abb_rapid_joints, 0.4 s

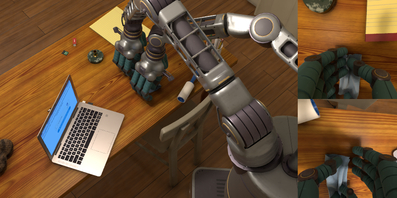R joints -35 95 35 55 -52 59 -62, 480 531 33, -10 9 -99, -74 66 13, 30, tips 0 -30 232, 37 27 235, 0 28 235, -37 27 235. L joints 33 50 -5 85 -29 37 124, 606 629 30, -6 5 -100, 74 -66 -8, 0, tips 0 14 230, 37 -11 233, 0 -15 234, -37 -11 233. Torso joints 145. Camera -635 497 1679, 54 2 -84, 6 -100 2
T_ROB_R: MoveAbsJ [-35.0,95.5,34.5,54.6,-52.4,59.1,-61.8], vmax, fine, tool0;
T_ROB_R: g_MoveTo 29.5;
T_ROB_R: Set_thumb [0.0,-30.3,231.6];
T_ROB_R: Set_index [36.8,27.3,234.8];
T_ROB_R: Set_middle [0.0,27.5,234.7];
T_ROB_R: Set_ring [-36.8,27.3,234.5];
T_ROB_L: MoveAbsJ [33.2,50.0,-5.1,85.1,-28.5,36.9,124.4], vmax, fine, tool0;
T_ROB_L: g_MoveTo 0.0;
T_ROB_L: Set_thumb [0.0,13.6,229.8];
T_ROB_L: Set_index [36.8,-11.4,233.0];
T_ROB_L: Set_middle [0.0,-14.5,234.4];
T_ROB_L: Set_ring [-36.8,-10.5,233.3];
Set_torso [145.4];

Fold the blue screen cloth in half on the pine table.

T_ROB_R: MoveAbsJ [-34.6,95.9,34.7,54.5,-52.3,58.7,-62.2], vmax, fine, tool0;
T_ROB_R: g_MoveTo 32.2;
T_ROB_R: Set_thumb [0.0,-32.4,233.2];
T_ROB_R: Set_index [36.9,27.9,234.7];
T_ROB_R: Set_middle [0.0,27.7,234.6];
T_ROB_R: Set_ring [-36.9,27.5,234.4];
T_ROB_L: MoveAbsJ [34.2,49.7,-4.5,85.4,-28.1,36.4,123.3], vmax, fine, tool0;
T_ROB_L: g_MoveTo 13.5;
T_ROB_L: Set_thumb [0.0,24.1,231.8];
T_ROB_L: Set_index [36.9,-18.6,234.5];
T_ROB_L: Set_middle [0.0,-19.7,234.4];
T_ROB_L: Set_ring [-36.9,-20.2,234.3];
